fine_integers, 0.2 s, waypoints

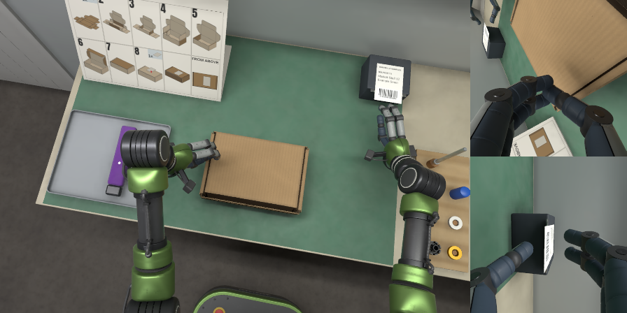R 819 -208 849, 94 30 -16, 13 11 98, 36, tips 0 -27 145, 12 26 147, -12 26 147. L 611 221 900, 42 -63 -66, -42 51 -75, 0, tips 0 2 144, 12 -3 145, -12 -3 146. Base. Camera 391 128 1760, 25 4 -97, 19 -98 1
81944,-20844,84904,10853,15955,12898,3569,0,-2691,14523,1152,2596,14684,-1151,2580,14661,61071,22118,90006,-8626,25353,-11778,0,0,181,14362,1152,-345,14542,-1151,-341,14551,0,0,0

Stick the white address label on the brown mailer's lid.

82569,-22968,83932,12102,15048,12606,3626,0,-2717,14528,1151,2631,14692,-1151,2614,14669,61742,23174,89766,-7474,25966,-11308,86,0,-909,13782,1152,579,14119,-1151,588,14124,24,-1,0
